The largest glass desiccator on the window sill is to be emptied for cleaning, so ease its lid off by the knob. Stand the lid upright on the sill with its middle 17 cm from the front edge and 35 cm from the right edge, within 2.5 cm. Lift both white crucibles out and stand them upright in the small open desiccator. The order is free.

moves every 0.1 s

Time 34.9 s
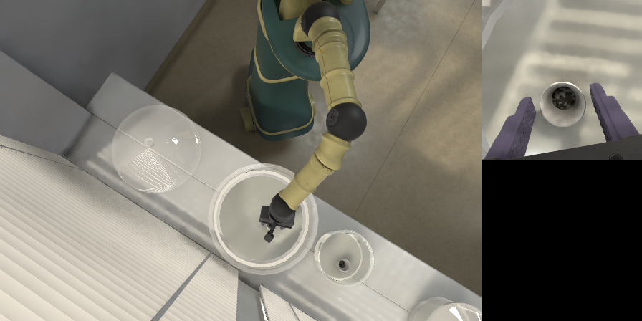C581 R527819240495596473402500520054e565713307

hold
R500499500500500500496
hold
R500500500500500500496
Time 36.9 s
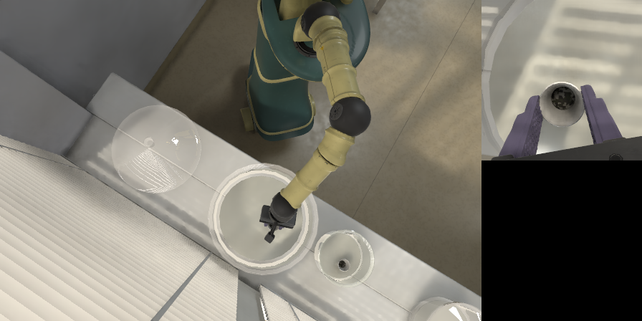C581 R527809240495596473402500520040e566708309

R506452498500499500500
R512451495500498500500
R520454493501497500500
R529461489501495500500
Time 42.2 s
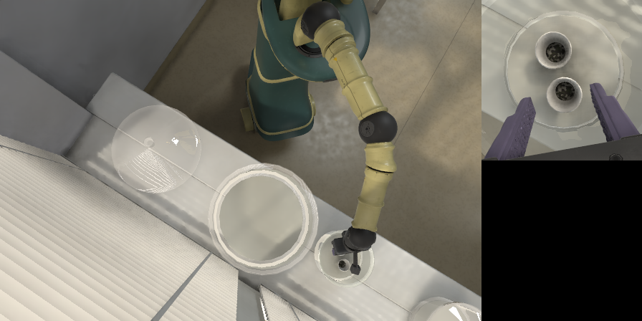C581 R589813218505596472401501483058e591730308

R499449502499500500509
R499448506495500499500
R498448511490500499522
R498449516487500498500
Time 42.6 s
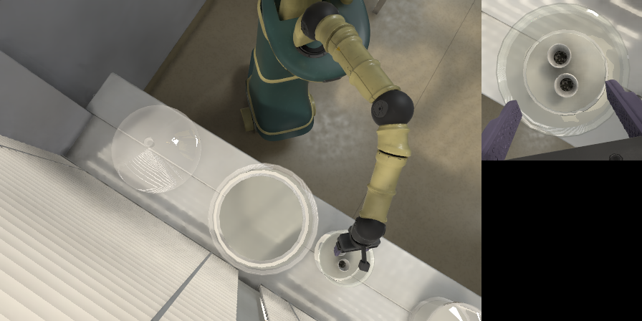C581 R588791221507592462401500483089e593711315

R498452518486500498517
R498459517486500498500
R498468513489500498505
R498478509493500499500
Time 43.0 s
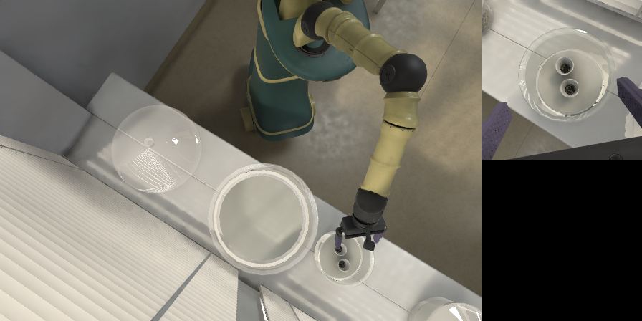C581 R587774228510583446401501484110e591689328

R499488505496500500500
R500495502
hold
hold
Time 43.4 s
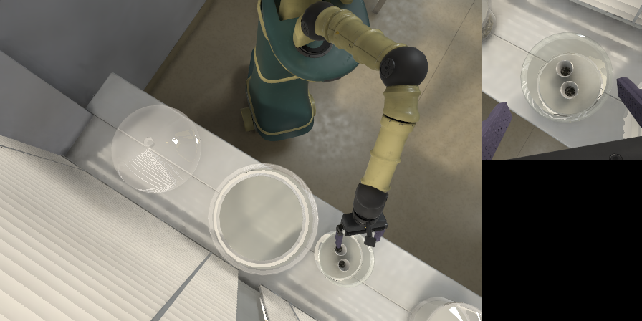C581 R587772229509582444401500484110e589685330

hold
hold
hold
hold
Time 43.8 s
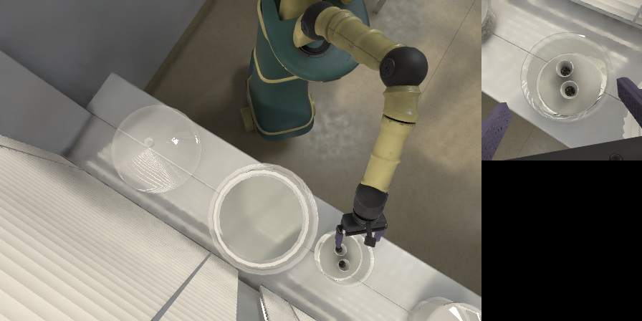C581 R587772229509582444401500483110e589686330

hold
hold
hold
hold
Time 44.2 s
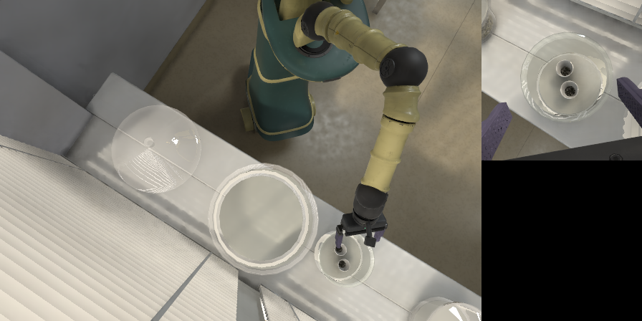C581 R587772229509582444401500483110e589686330

done
